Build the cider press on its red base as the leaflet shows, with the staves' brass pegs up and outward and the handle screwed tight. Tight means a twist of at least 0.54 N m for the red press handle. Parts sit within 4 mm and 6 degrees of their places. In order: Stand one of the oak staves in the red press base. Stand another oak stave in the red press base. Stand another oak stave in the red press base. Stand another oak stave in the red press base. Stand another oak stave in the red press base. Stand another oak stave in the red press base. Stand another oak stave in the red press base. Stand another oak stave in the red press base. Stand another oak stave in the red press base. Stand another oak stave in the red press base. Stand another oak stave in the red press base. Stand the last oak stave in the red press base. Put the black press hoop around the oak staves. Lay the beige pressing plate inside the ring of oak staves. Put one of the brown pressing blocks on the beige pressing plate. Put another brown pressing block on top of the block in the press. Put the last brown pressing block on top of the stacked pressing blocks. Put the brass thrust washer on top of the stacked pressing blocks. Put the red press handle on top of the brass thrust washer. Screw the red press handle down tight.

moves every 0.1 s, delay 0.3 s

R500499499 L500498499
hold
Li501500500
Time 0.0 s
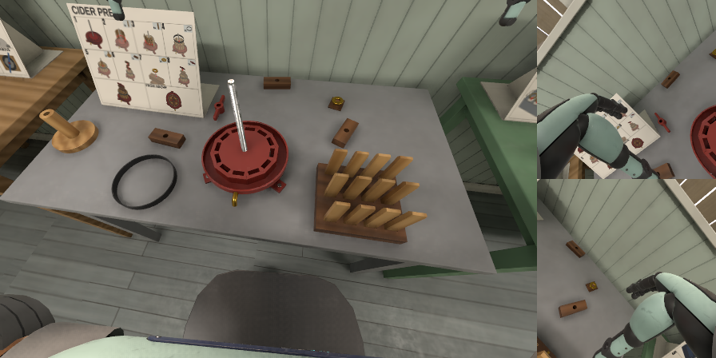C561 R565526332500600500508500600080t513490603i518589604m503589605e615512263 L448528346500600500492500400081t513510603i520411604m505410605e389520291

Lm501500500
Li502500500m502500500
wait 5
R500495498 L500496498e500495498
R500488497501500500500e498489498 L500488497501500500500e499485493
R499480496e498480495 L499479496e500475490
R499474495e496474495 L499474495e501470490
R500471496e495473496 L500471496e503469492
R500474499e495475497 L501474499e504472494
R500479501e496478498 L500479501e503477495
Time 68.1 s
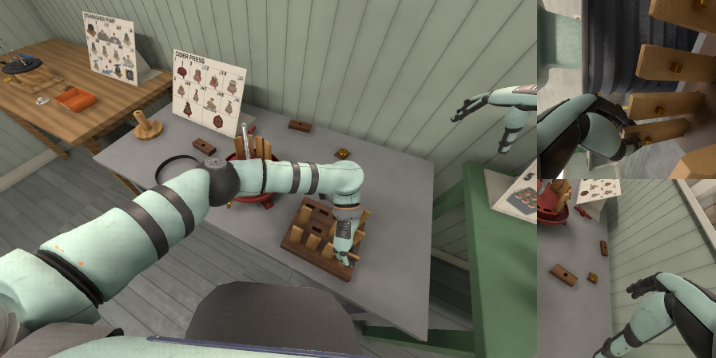C553 R601564329520598506470500595080t513490603i518589604m503590605e626522236 L548629287550582472548500588007t513470604i520450605m505451605e471574307

L499492499501501499500
L499487499
L499481499
L499472499500497501500
L499463499499493501500
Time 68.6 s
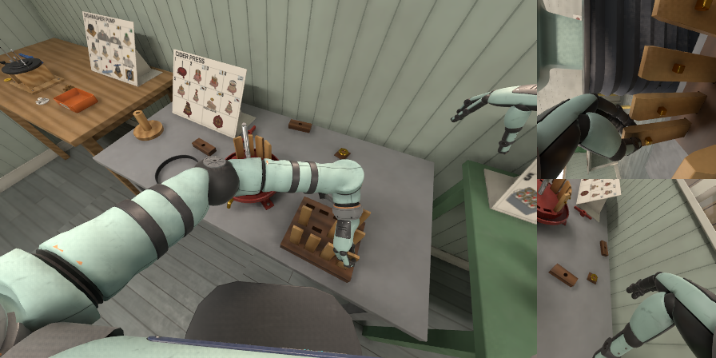C553 R601564329520598506470500595080t513490603i518589604m503590605e626522236 L548627287550582473549499587007t513471604i520451605m505451605e470573308

L497452500498489501500e485475514
L493443501497485502500e479468516
L486441505496484502500e472468516
L478445511496484502500e466481513
L468456518496484502500e458499509
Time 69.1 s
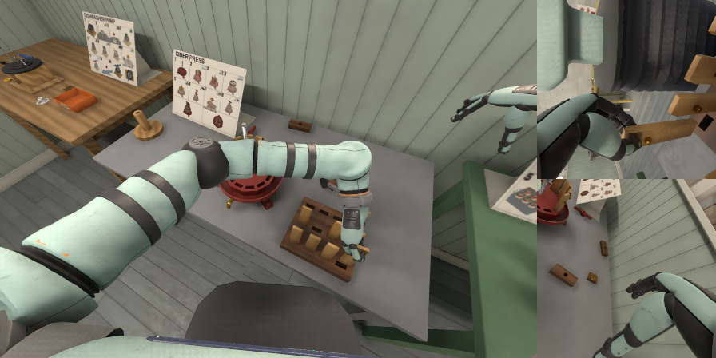C553 R601564329520598506470500595080t513490603i518589604m503590605e626522236 L548607288552583479537501593007t513470604i520451605m505451604e463560314

L458470525496484501500e449503507
L451485529496484501500
L447497531496484502500
L446504533496484502500
L447509535496483501500t501486495i498508497
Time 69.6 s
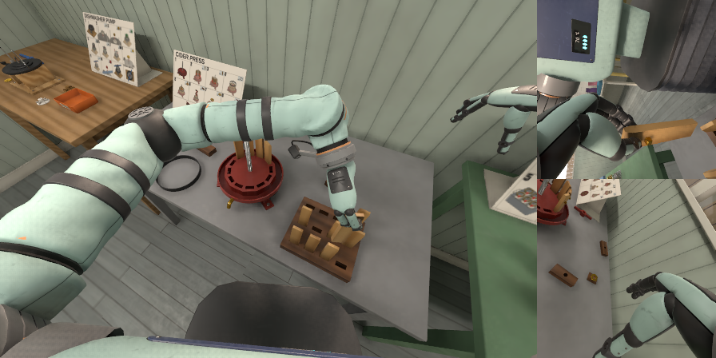C553 R601564329520598506470500595080t513490603i518589604m503590605e627522236 L532584298555583490506507600007t513470604i520451605m505451604e437556320

L449511536496483501500
L450512538496483501500e457503483
L453512541496483500500e463501483
L455512543496483500500
L457511545496483500500
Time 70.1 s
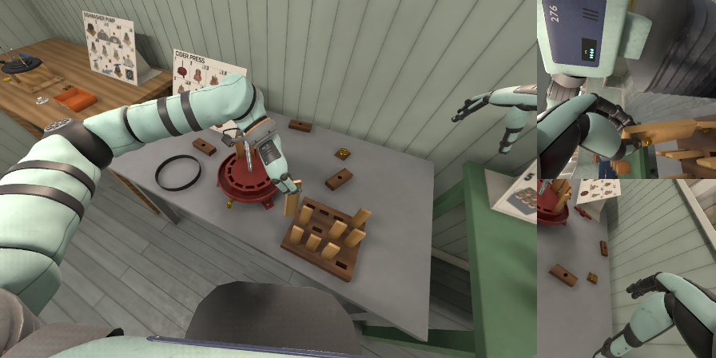C553 R601564329520598506470500595080t513490603i518589604m503590605e627522235 L504588317554584502474514596007t513470604i520451605m505451604e408559313

L460510547497483500500e488513489
L462511548497483500500e496522491
L464511549497483500500e504524495
L465511551497482499500e510521500
L466511552498482499500e517517504
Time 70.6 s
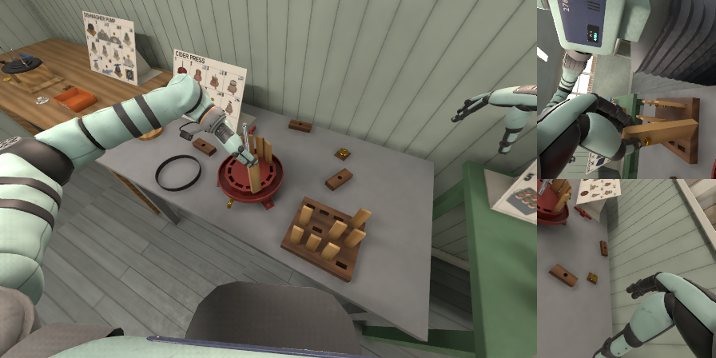C553 R601564329520598506470500595080t513490603i518589604m503590605e627522235 L482594343553584513446522581007t513470604i520451605m505451604e398565306

L467511551498483499500e524513508
L469510548498483499500e528506513
L476513539498485499500e527500513
L484516526499488500500e522500510
L491517514500492500500e516503505
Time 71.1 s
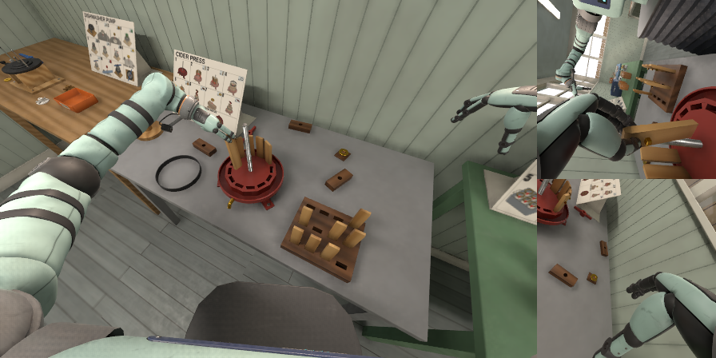C553 R601564329520598506470500595080t513490603i518589604m503590605e627522235 L463601372549584524424528559007t513470604i520451605m505451604e408573309

L497515505500496501500t500487496
L499510500
hold
hold
hold
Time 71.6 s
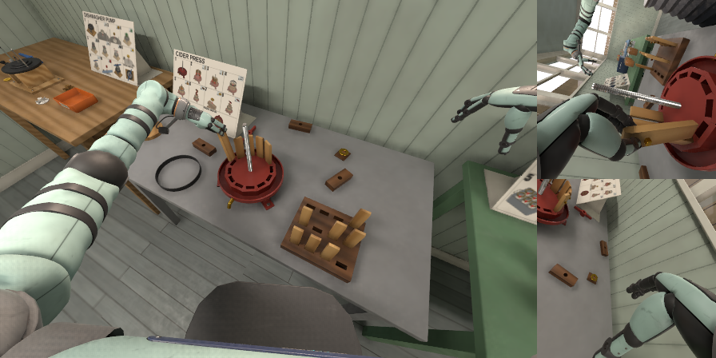C553 R601564329520598506470500595080t513490603i518589604m503590605e627522235 L457609383546584529416530546007t512471604i520451605m505451604e415573311

L500499498498500498500
L500501497496501497500
L500502497
L500502497
L499502498
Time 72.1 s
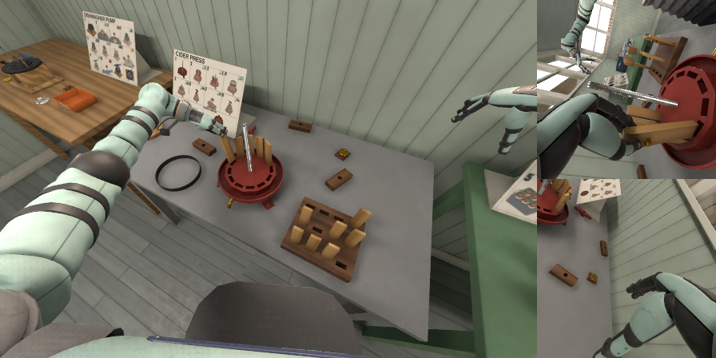C553 R601564329520598506470500595080t513490603i518589604m503590605e627522235 L457610383547584527417532545007t512471604i520451605m505451604e417572313

L499502499
L498501501
L497500502
L499499501502499502500
L501498498505499505500
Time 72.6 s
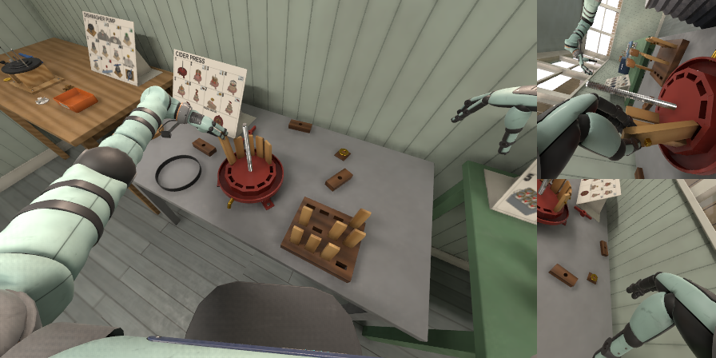C553 R601564329520598506470500595080t513490603i518589604m503590605e627522235 L456612383548584526417534545007t512471604i520451605m505451604e420571314

L504497491509499508500e472529481
L509497486512499510500t502486495
L511497483513499511500
L513499483511500510500
L510500488508500506500
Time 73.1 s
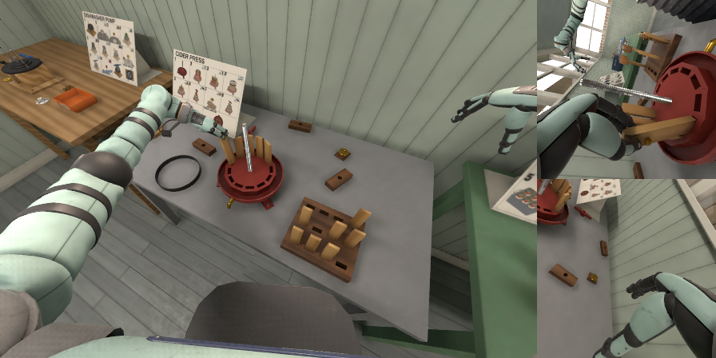C553 R601564328520598506470500595080t513490603i518589604m503590605e627522235 L458612381538585537414518547007t512471604i519451605m505451604e411579307

L505500493504501502500
L503501495
L502502496
L500501498
hold
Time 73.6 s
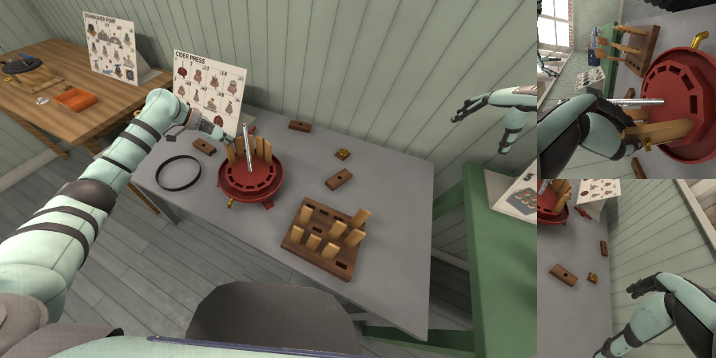C553 R601564329520598506470500595080t513490603i518589604m503590605e627522235 L462613376529583547412503548007t513471604i519451605m505451604e405584302

hold
hold
hold
Ri501500500m501500500
Ri502500500
Rm502500500
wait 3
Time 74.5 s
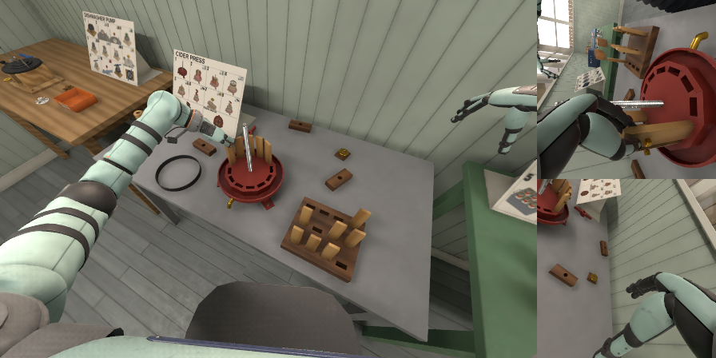C553 R601564329520598506470500595080t513490603i520589604m505590605e627522235 L463614376529583547413503549007t512471604i519451605m505451604e406585302

hold
R494502497500496499500t500502501i500495501m500497500 L500503498
R489506494501490498500t500508501i500489501m500492500 L500507498
R483511491501484498500t500512501i500486501m500488500 L499508499
R477515489502480497500t500512501i500488500m500488500 L499507499
R473518487502476497500i500489500m500488500 L499505499
R471520486502474497500t500505499i500489500m500488500 L499504499t501489496i499506498m500504499
